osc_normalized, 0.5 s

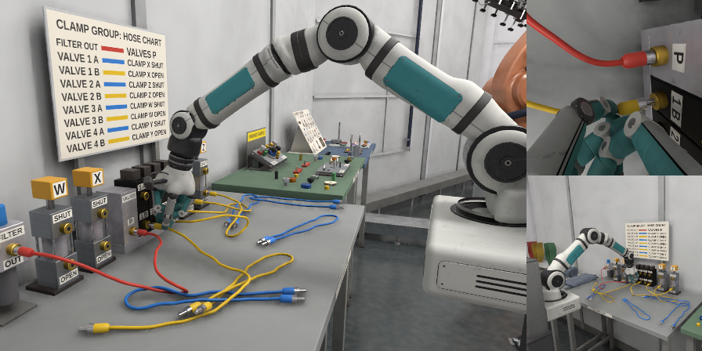R 769 48 61, 25 10 -96, 55 -83 6, 12, tips 0 -8 146, -20 7 93, 15 20 145, -6 7 148, 12 4 124. Base. Camera 159 806 393, 40 -89 -22, -91 -41 1

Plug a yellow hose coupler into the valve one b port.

[0.001, -0.002, 0.000, 0.000, 0.000, 0.000, 0.90, 0.000, 0.000, 0.000, 0.000, 0.000, 0.000, 0.004, 0.020, 0.012, 0.000, 0.000, 0.000, 0.000, 0.000, 0.000, 0.000, 0.000, 0.000]
